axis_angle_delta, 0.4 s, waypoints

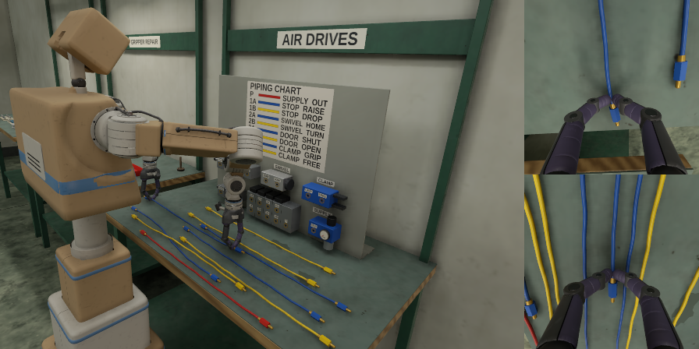R 373 -284 25, 1 0 -100, 100 2 1, 0, tips 0 -6 147, 0 9 147. L 372 290 25, 0 0 -100, -100 2 0, 0, tips 0 8 147, 0 -8 147. Base. Camera -326 -1052 631, 70 65 -31, 69 -72 6

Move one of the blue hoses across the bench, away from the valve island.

right position: 0.0 0.0 1.8; gripper: 0.1; thumb: 0.0 3.0 -2.0; index: 0.0 -4.0 -2.8
left position: 0.0 0.0 1.8; gripper: 0.0; thumb: 0.0 -3.0 -2.0; index: 0.0 4.1 -2.9
base: 0.0 0.0 0.0
